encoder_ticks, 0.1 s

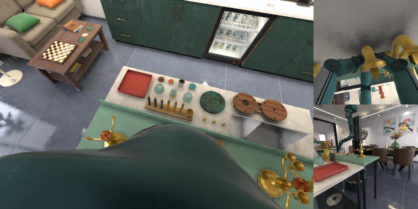R joints 62 -12 82 1 -41 -107, 292 -200 807, 65 12 -75, 40 79 47, 15, tips 0 -7 152, 10 6 154, -25 15 152. Torso joints 844. Base. Camera 91 17 1719, 44 13 -89, 28 -96 0
2751,1907,2983,2057,1580,829,15,0,-7,152,10,6,154,-25,15,152,844,0,0,2048

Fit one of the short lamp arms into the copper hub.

2750,1905,2984,2058,1583,826,0,0,-3,150,8,4,152,-26,15,152,844,0,0,2048
